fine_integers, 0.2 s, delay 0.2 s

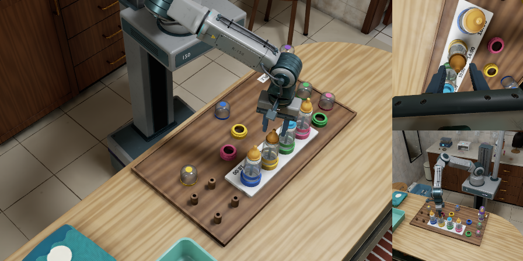R 618 -115 181, 0 0 -100, -86 -52 0, 42. Base. Camera 1181 -906 1260, -49 43 -76, 65 76 1
61796,-11486,18141,-27343,15413,-11,4228,0,0,0

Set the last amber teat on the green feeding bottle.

60051,-9651,23970,-30174,8606,-23,4228,3,-2,1
